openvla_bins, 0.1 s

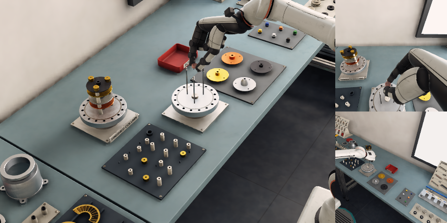R 89 -149 1529, -39 84 37, -53 -53 66, 3, tips 22 50 176, 22 83 178, 10 64 89, -15 61 79, -31 59 72. Base. Camera 1079, -5 -75 -66

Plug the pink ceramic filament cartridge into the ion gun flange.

128 134 134 128 126 127 0 128 128 128 128 128 128 128 127 129 128 128 128 128 128 128 128 128 128
